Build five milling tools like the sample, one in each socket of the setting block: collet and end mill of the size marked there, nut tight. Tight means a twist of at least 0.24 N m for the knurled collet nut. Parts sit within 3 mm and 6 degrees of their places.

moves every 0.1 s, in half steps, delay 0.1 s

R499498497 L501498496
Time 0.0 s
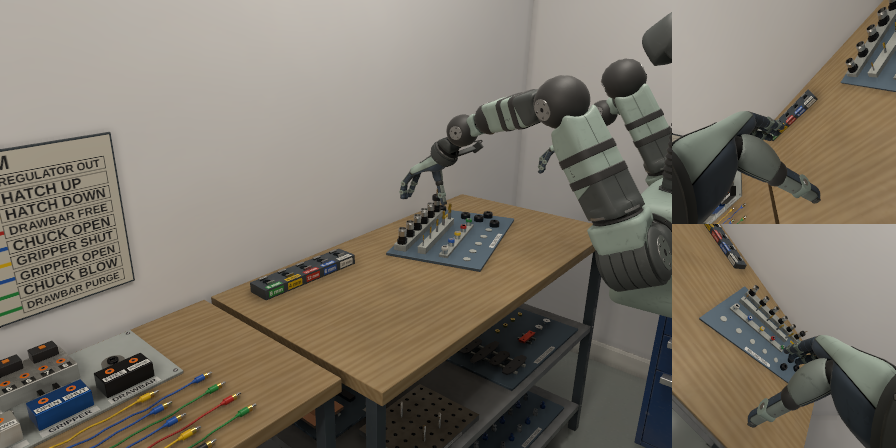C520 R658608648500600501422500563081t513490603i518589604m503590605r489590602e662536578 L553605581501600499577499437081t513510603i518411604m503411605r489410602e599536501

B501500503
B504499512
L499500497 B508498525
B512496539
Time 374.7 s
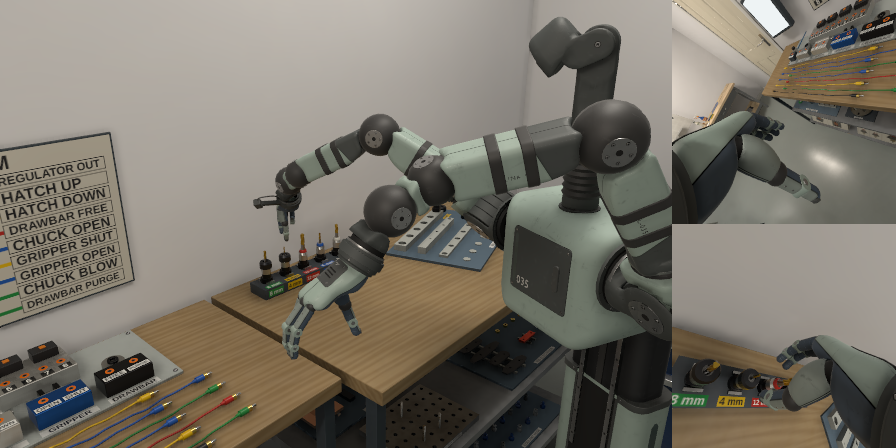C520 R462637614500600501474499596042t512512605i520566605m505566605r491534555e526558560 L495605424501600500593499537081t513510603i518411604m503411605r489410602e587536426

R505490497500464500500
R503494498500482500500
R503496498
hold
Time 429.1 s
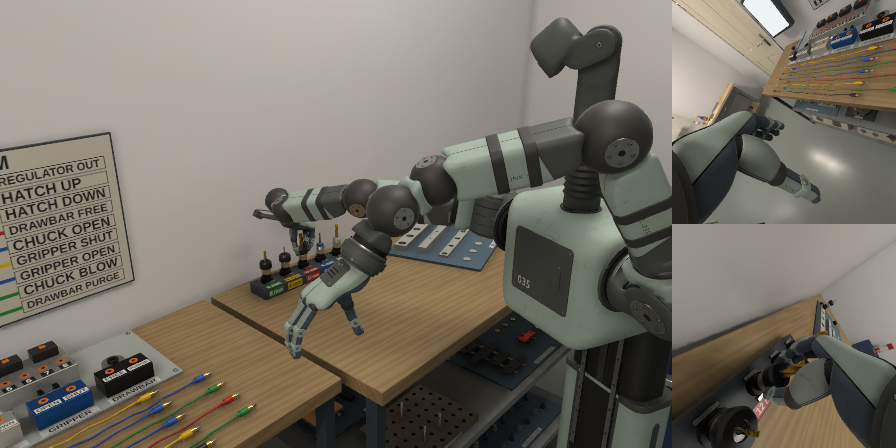C520 R472656628501600501559498580029t510517605i520559605m505559605r492535548e515598563 L496605424501600500593499538081t513510603i518411604m503411605r489410602e588536426

Ri500502500m500501500
Rt501499500m500501500
Rt500497500i500504500m500504500
Rt500495500i500505500m500507500r500499502
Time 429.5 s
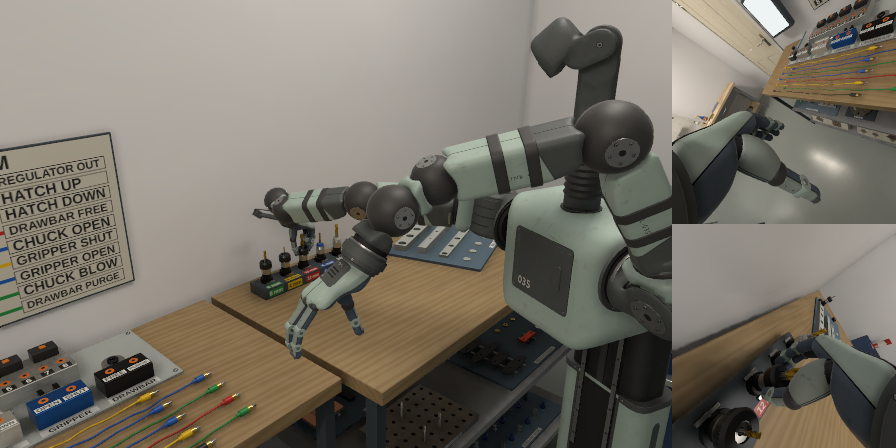C520 R472656627501600501561499579033t512516605i520561605m506561605r492535549e515599564 L496605424501600500593499538081t513510603i518411604m503411605r489410602e588536426

Rt501497500i500505500r500499504
Rm500503500r500499505
Rr500500504
R503498498500482500500
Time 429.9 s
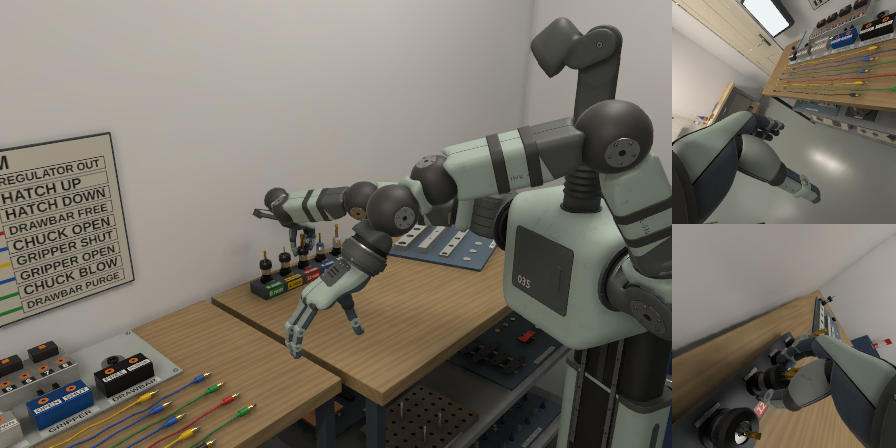C520 R472656627501600500561499579042t513512605i520566605m506567605r492534553e515600564 L496605424501600500593499538081t513510603i518411604m503411605r489410602e588536426

R506498499500454500500
R507496496500430500500r500500501e519376505
R508494493500416500500e539372529
R504496495499408503500
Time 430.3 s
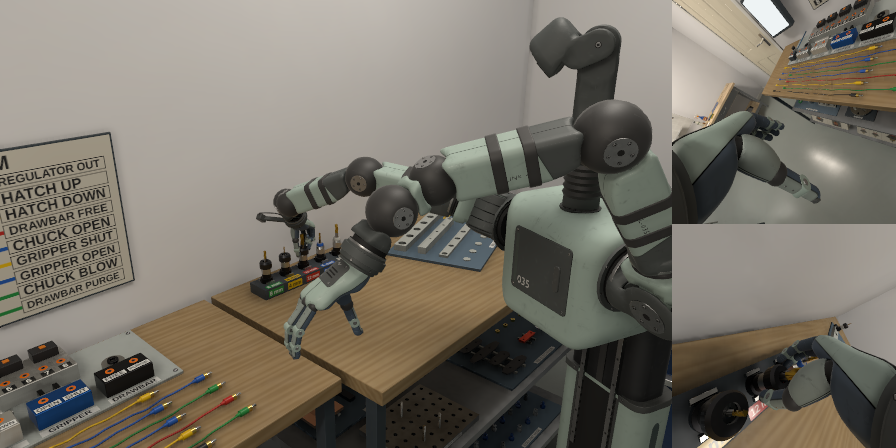C520 R472656627501600500529499596042t513512605i520566605m506567605r492534555e517585564 L496605424501600500593499538081t513510603i518411604m503411605r489410602e588536426

R503498498499396503500
R503500498499386503500
R503498498499384503500
R503498498499382503500
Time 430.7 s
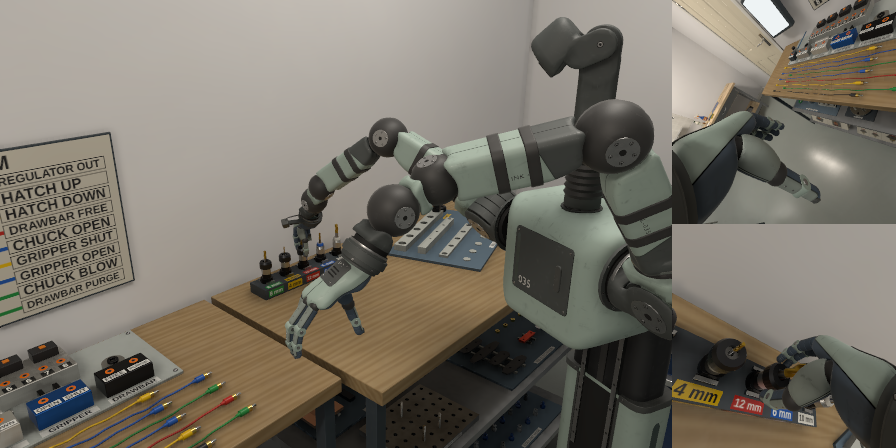C520 R472656627500600500455500589042t513512605i520566605m506567605r492534555e531565575 L496605424501600500593499538081t513510603i518411604m503411605r489410602e588536426

R503498498501380502500
R504498500501382502500
R504496503499386503500
R502498503498390501500t500501500i500499500m500499500e510580551
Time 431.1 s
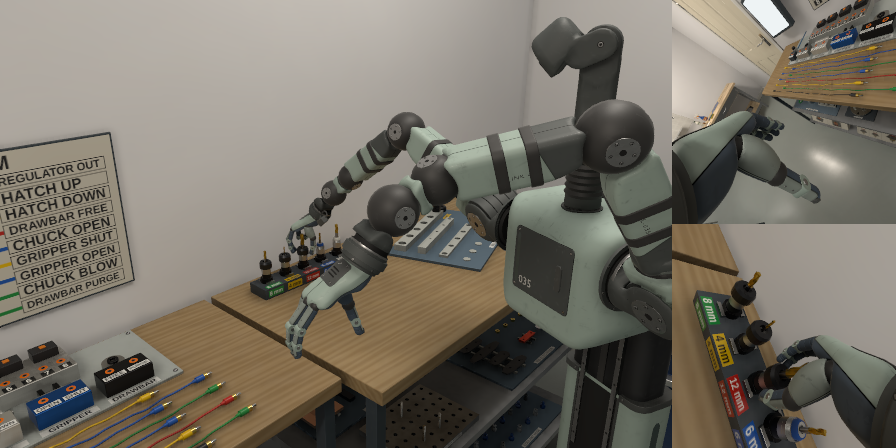C520 R472656627499600501403499525042t513512605i520566605m506567605r492534555e542564587 L496605424501600500593499538081t513510603i518411604m503411605r489410602e588536426

R503500501500400500500t500505500i500496500m500495500
R504500500500412500500i500495500
R505498502500432500500t500505500i500495500m500495500
R507498505501452502500t500501500i500499500m500499500
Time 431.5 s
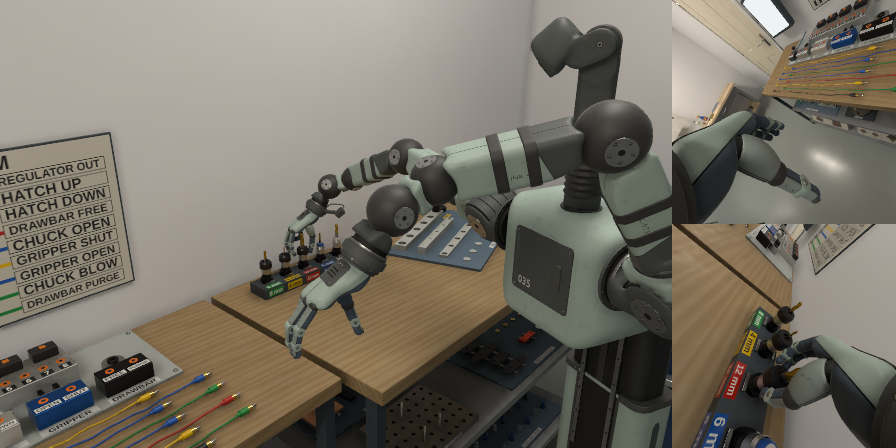C520 R472656627499600500409499458035t513515605i520562605m506563605r492534555e544582597 L496605424501600500593499538081t513510603i518411604m503411605r489410602e588536426

R507496501501480502500t500511498i500497499m500496499r500500499
R505496497500510500500t501523493i499491497m499491496r500500497
R503494494500538500500t503535486i498482495m499483494
R503494494500558500500t503527490i498485496m499487495r500500498
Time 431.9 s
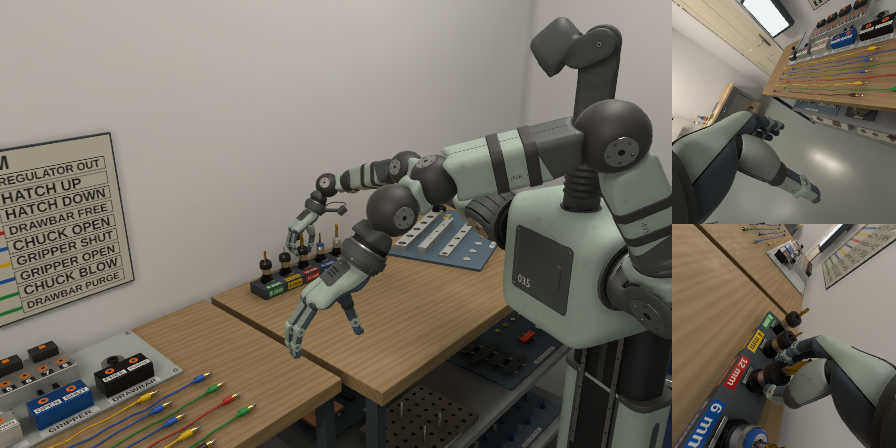C520 R472656627499600500410500456026t512521604i520560605m505559604r492534553e544587598 L496605424501600500593499538081t513510603i518411604m503411605r489410602e588536426

R505494497500576500500t503520494i499488498m500491497r500500498
R503494498500596500500t504515496i499492499m500494498r500500498e483404445
R503494498502612499500t504513497i499494499m500495499r500500498
R503494498501616497500t503510498i499495499m500496499r500500498
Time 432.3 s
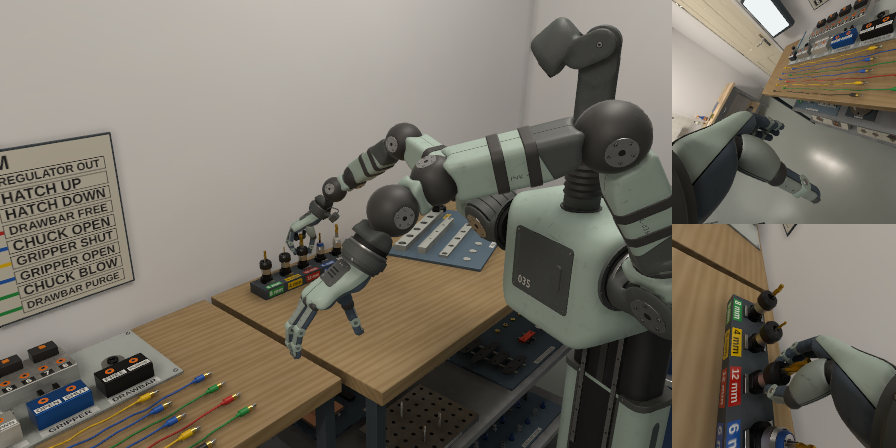C520 R472656627499600500400499509027t512520604i520560605m505559604r492534551e541571590 L496605424501600500593499538081t513510603i518411604m503411605r489410602e588536426

R503496498501618497500t502507498i500496499m500497499r500500498
R502496499502618499500t502504499i500497499m500498499r500501498
R502496499503618498500
R502496499502620499500t502508499i499495499m500497499r500501499
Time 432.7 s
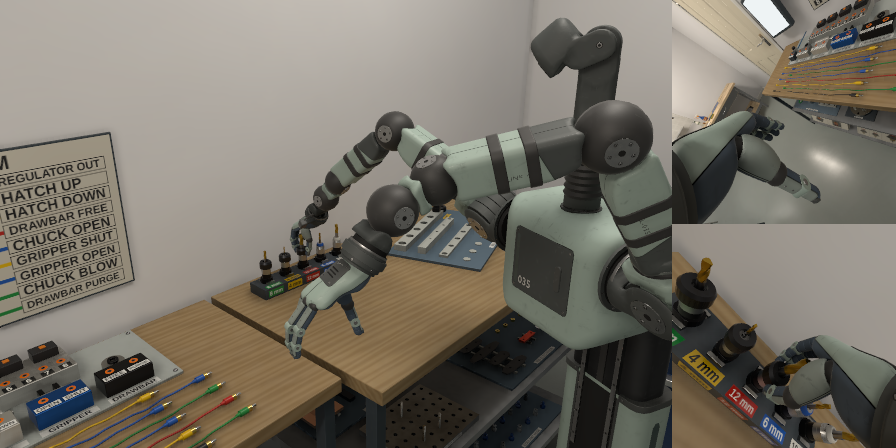C520 R472656627500600500440500580028t513519604i520560605m505559605r492535548e534562577 L496605424501600500593499538081t513510603i518411604m503411605r489410602e588536426

R501496497502616499500t502514497i499493499m500495499r500501499
R502496499502610499500t503518495i499491498m500493498
R502496499502600499500t503516496m500494498
R503496501500592500500i499491498m500493498
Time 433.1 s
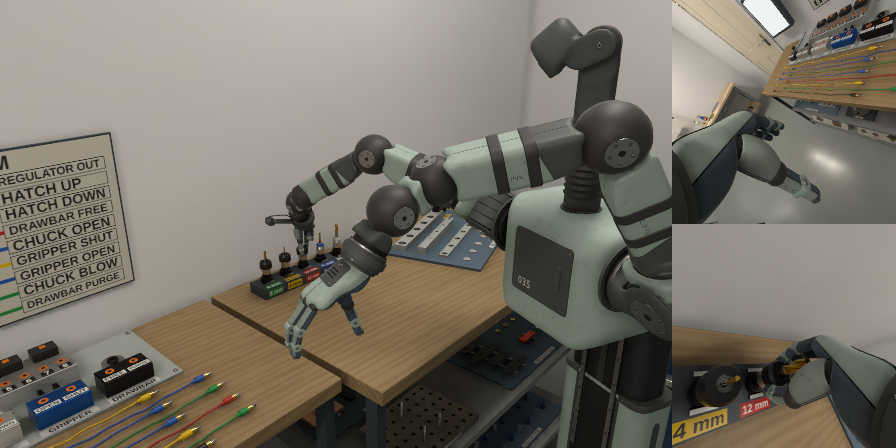C520 R472656627501600501515499599027t512520604i520560605m505558605r492536547e522573566 L496605424501600500593499538081t513510603i518411604m503411605r489410602e588536426

R503498501501578502500t503512498i499493499m500495499
R503498498501554502500t501505499i500497500m500498500
R503498498500530500500t501501500i500501500m500501500
R505498497t501500500i500501500
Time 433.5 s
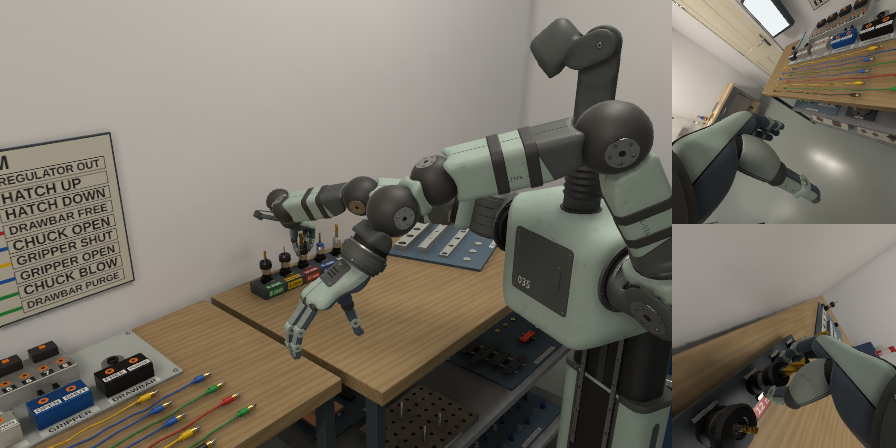C520 R472656627501600501558499581028t511519604i520559606m505559605r492536547e515596563 L496605424501600500593499538081t513510603i518411604m503411605r489410602e588536426

Rt502500500i500502500m500501500
Rt502500500m500501500
Rt502499500i500503500m500503500
Rt501495500i500505500m500506500r500499502
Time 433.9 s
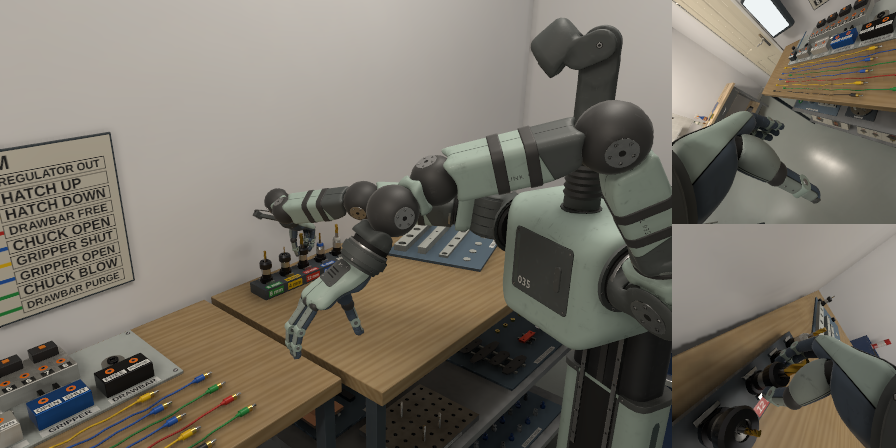C520 R472656627501600501561499579032t512517605i520561605m505561605r492536547e515599564 L496605424501600500593499538081t513510603i518411604m503411605r489410602e588536426

Rt501494500r500499504
Rt500496500r500498505
Rt500499500r500499505
R503498498498484501500r500500504
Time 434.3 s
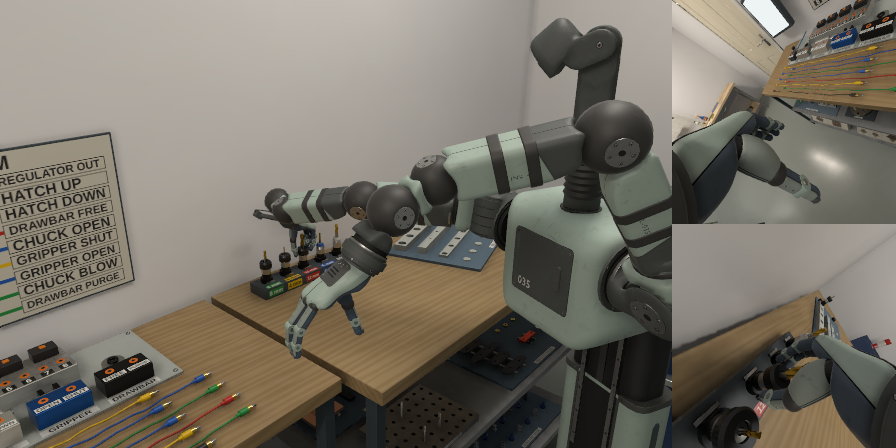C520 R472656627501600501561499579041t512512605i520566605m505566605r492534552e515599564 L496605424501600500593499538081t513510603i518411604m503411605r489410602e588536426

R503498501498456501500
R504498500500430500500
R507496496500418500500r500500501
R503496494501410502500e552390540
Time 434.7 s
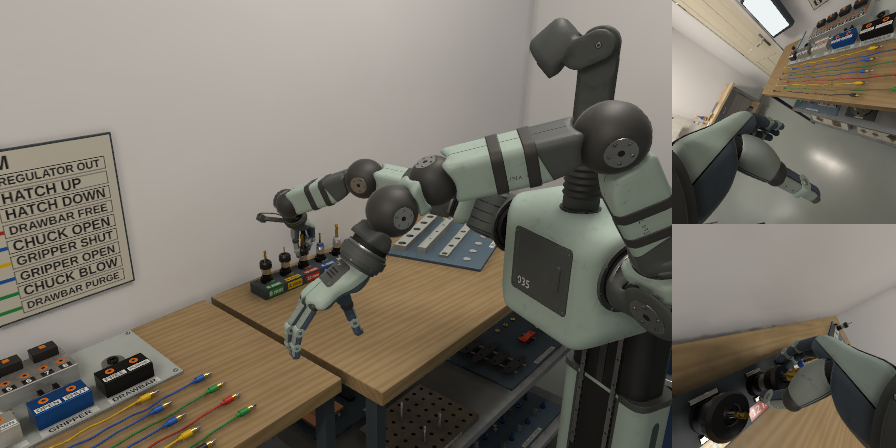C520 R472656628501600500530500596041t512512605i520566605m505566605r492534555e517586565 L496605424501600500593499538081t513510603i518411604m503411605r489410602e588536426

R503498496501400502500
R503498496499388503500
R504500495499382503500
R505498497499382503500
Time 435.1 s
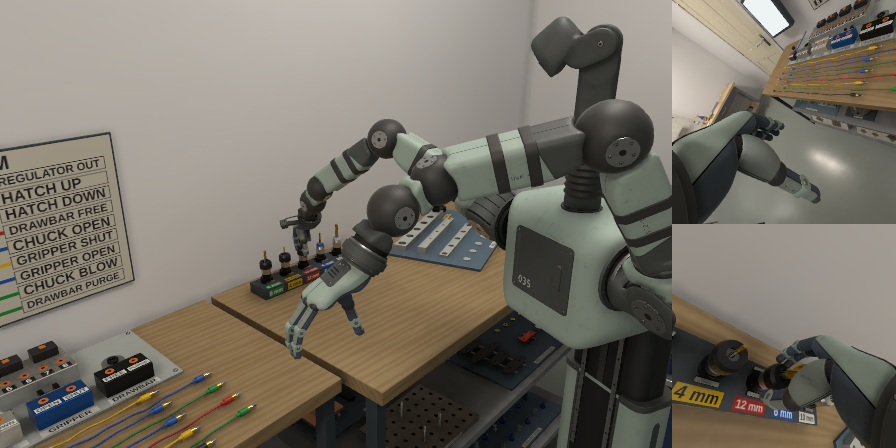C520 R472656627501600501456500590041t512512605i520566605m505566605r492534555e530566575 L496605424501600501593499538081t513510603i518411604m503411605r489410602e588536426

R504498500498382501500
R504498500498382501500
R503498501499384503500
R504498503499390503500t500501500i500499500e510576551
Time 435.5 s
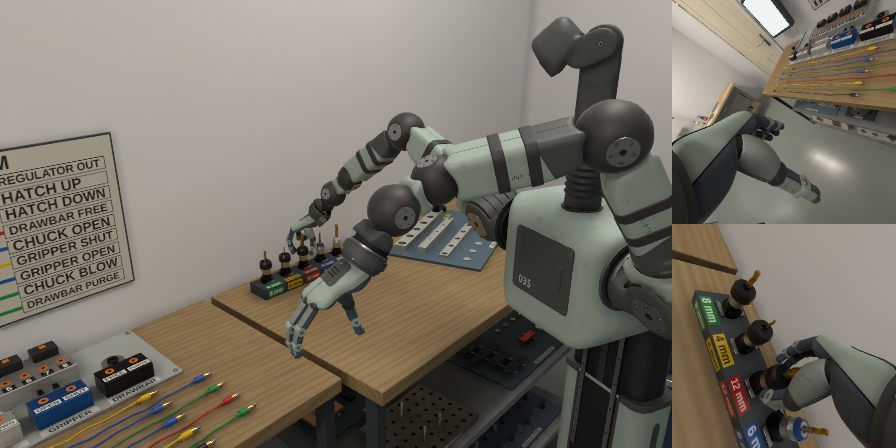C520 R472656627500600500404500527041t512512605i520566605m505566605r492534556e542564587 L496605424501600500593499538081t513510603i518411604m503411605r489410602e588536426

R504498503501400502500t500504500i500495500m500496500
R505500502500412500500t500505500m500495500
R506498499500428500500t500505500i500494500m500495500
R508498502501448502500t500501500i500499500m501500500
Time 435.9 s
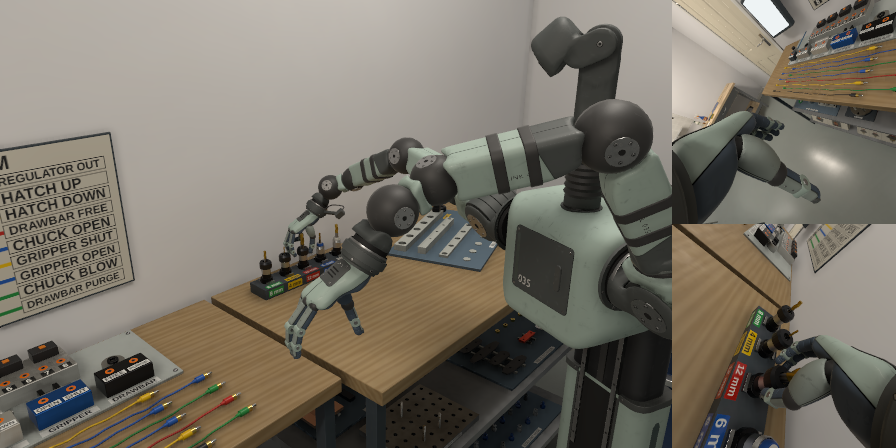C520 R472657627500600500411499454033t513515605i520561605m505562605r492534556e544586598 L496605424501600500593499538081t513510603i518411604m503411605r489410602e588536426

R505496502t500508498i499497499m500498499r500500499
R506496499500508500500t501518496i499493498m500494498r500500497
R504496495499536498500t502527491i498488496m499488496
R504494495500556500500t503526491i498486496r500500498
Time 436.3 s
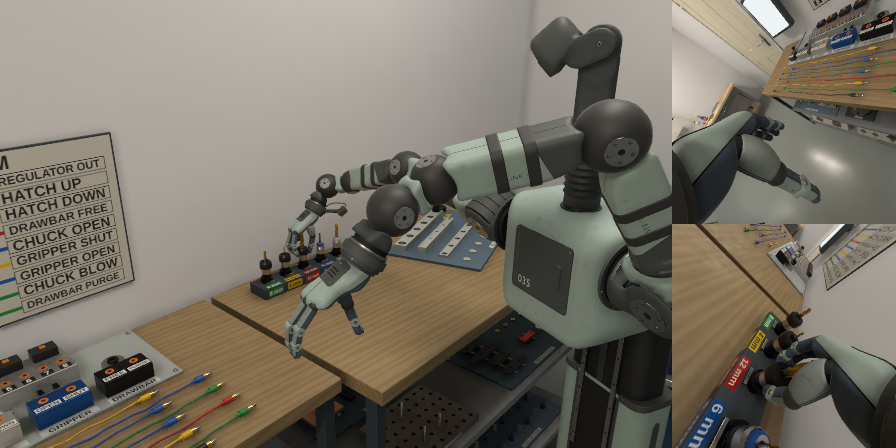C520 R472657627500600500411500455027t512520604i520559605m505559604r492534553e544587598 L496605424501600500593499538081t513510603i518411604m503411605r489410602e588536426

R503494496500572500500t503526491i498484496m500488496r500500498
R503494498500592500500t504524492i499485496r500500498
R503494498502608499500t504520494i499488497m500491497r500500498
R503494498502614499500t504518495i499490498m499492498r500500498
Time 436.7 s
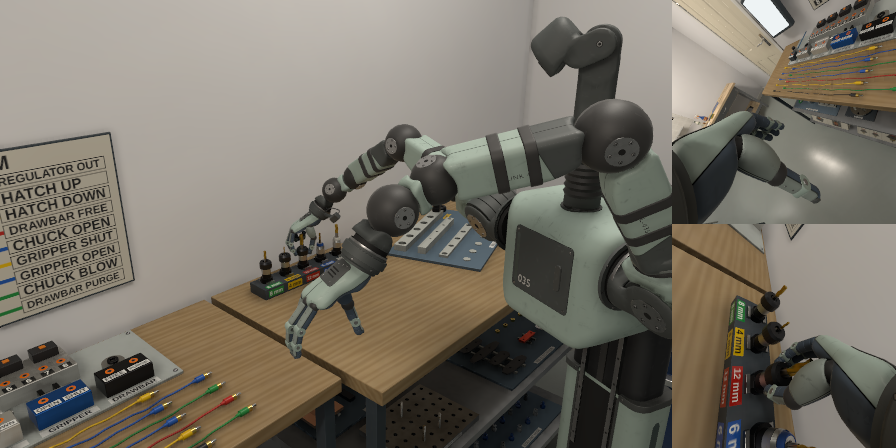C520 R472657627499600500400499506026t511520604i520558605m506559604r492534551e541572591 L496605424501600500593499538081t513510603i518411604m503411605r489410602e588536426

R502494499502614499500t503513497i499493499m499495499r500500498
R502494499501614497500t503508498i499495499m500497499r500500498
R502494499501614497500t502505499i499496499m500498499r500501498
R502496499502616499500t502503500i499497499m500499500
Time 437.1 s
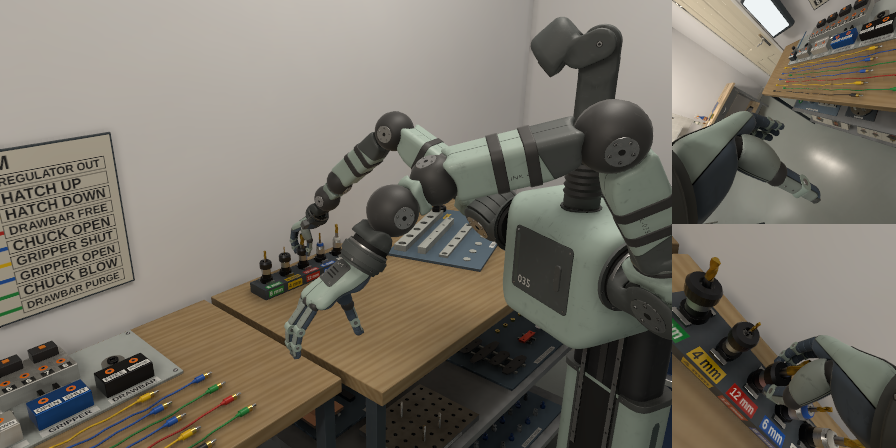C520 R472656627500600500436500577028t513519604i520560606m505560605r492534549e534562577 L496605424501600500593499538081t513510603i518411604m503411605r489410602e588536426

R500496500502612499500t502508498i499493498m500496499r500501500
R501496497502596499500t503519495i499489497m500492497r500500501
R501496497500574500500t504529490i498485496m500488496
R502496499500544500500r500501500
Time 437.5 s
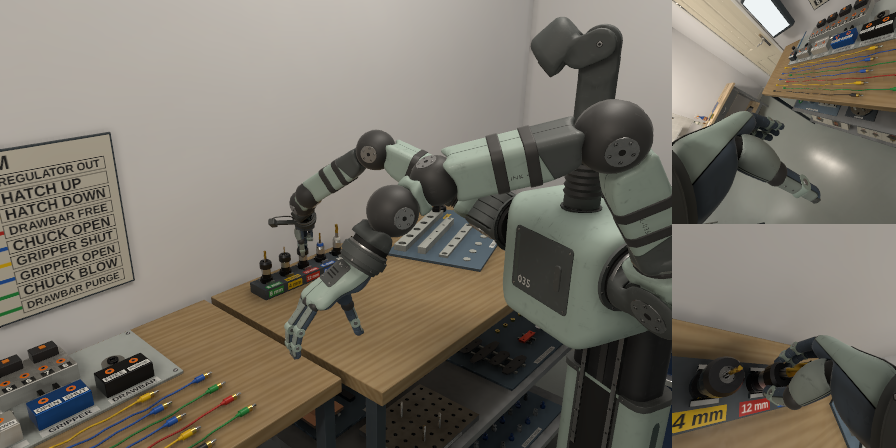C520 R472656627501600501502499600027t512519604i520558605m505559604r492535548e523570567 L496605424501600500593499538081t513510603i518411604m503411605r489410602e588536426

R504496500500528500500t506529490i498485496m499486495r500501499
R504496500500538500500
R504496500500554500500r500500499
R503496501500560500500
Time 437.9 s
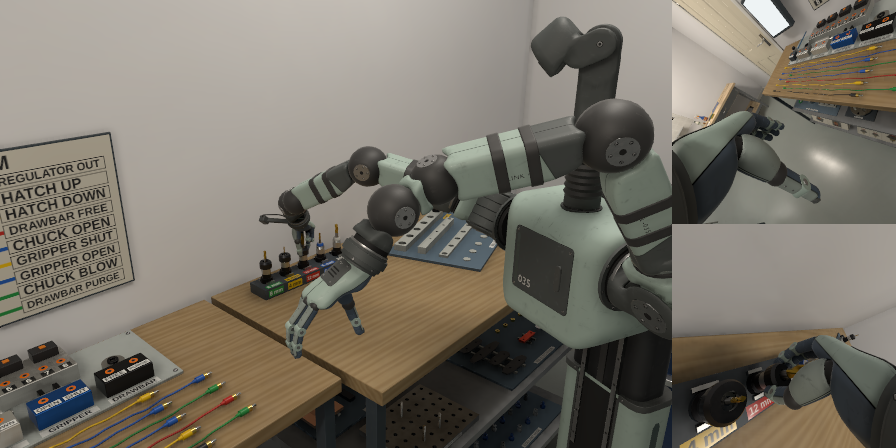C520 R472656627500600500530499595026t511519604i521556605m505559605r492536548e518579564 L496605424501600500593499538081t513510603i518411604m503411605r489410602e588536426

R503496501500556500500
R506496499500538500500t509530489
R508496498500520500500
hold
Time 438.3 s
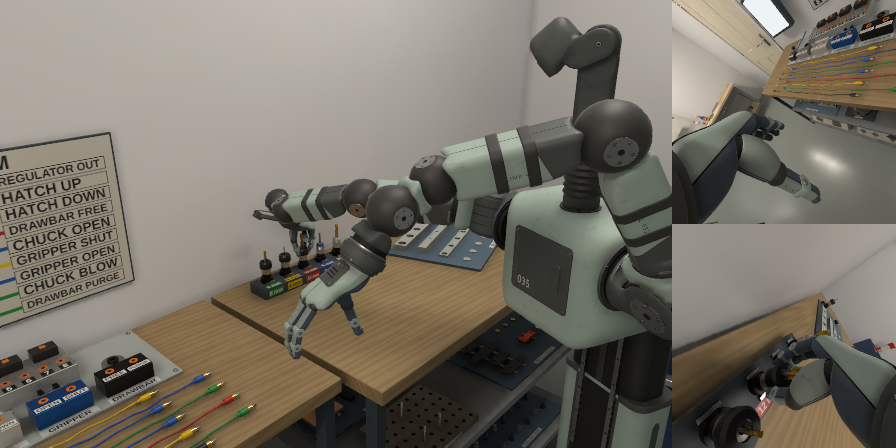C520 R472656627501600500560500580025t508520604i521555605m505559605r492536547e515598564 L496605424501600500593499538081t513510603i518411604m503411605r489410602e588536426

Rt512530489
R505496497
Rt513530488
Rt509520494i497491497m500490496
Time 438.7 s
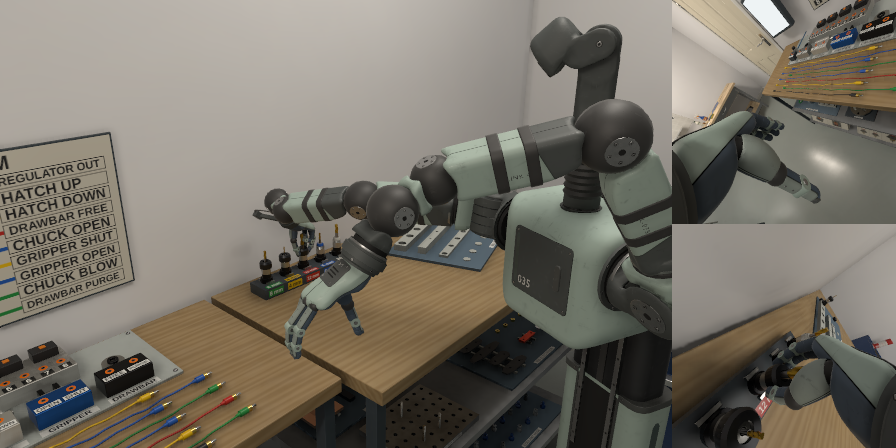C520 R472656627501600500561499579025t509520604i521555605m505559605r492536547e515599564 L496605424501600500593499538081t513510603i518411604m503411605r489410602e588536426

Rt502505499i499498499m500498499
Rt499500500i501500500m500501500
Rt499499500i500501500
hold
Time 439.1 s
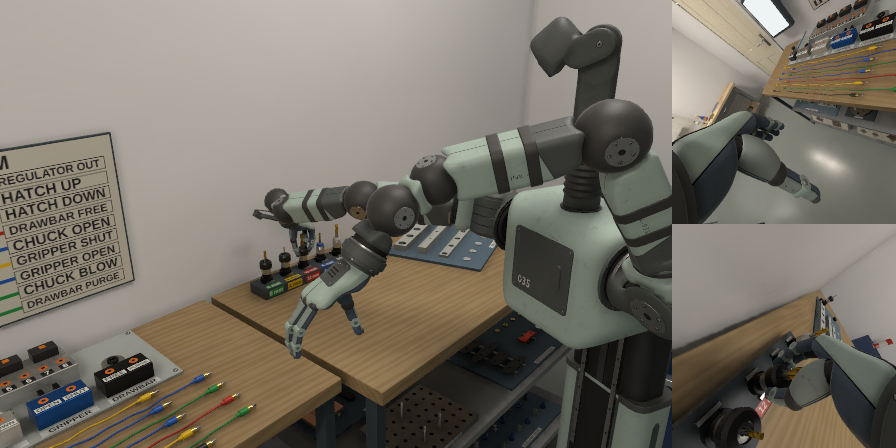C520 R472656627501600500561500579028t508518604i522556605m505561605r492536547e515599564 L496605424501600500593499538081t513510603i518411604m503411605r489410602e588536426

Rt501500500i500501500m500501500
Rt500497500i500503500m500504500
Rt502493500i500509500m500508500r500499503
Rt503494500i499509500r500499504
Rt503497500i499505500m500503500r500499504
